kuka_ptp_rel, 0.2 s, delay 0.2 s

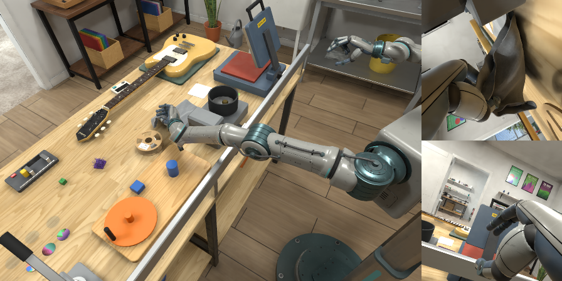R joints 78 97 107 132 76 14 -152, 521 -192 1155, 50 53 -69, 72 19 67, 50, tips 15 15 122, 24 80 123, 7 80 123, -9 31 78, -18 32 70. L joints 91 29 4 30 -86 40 -33, 810 488 954, 82 50 -28, -52 86 2, 0, tips 19 -51 120, 23 -63 123, 4 -46 122, -13 -50 120, -28 -65 107. Torso joints 830. Camera -66 728 1782, 58 -32 -75, -53 -85 -4

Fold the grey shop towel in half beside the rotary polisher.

R: GRIP(49.6)
L: PTP_REL {A1 -0.10, A2 -0.03, A3 -0.03, A4 -0.16, A5 -0.03, A6 -0.01, A7 0.14}
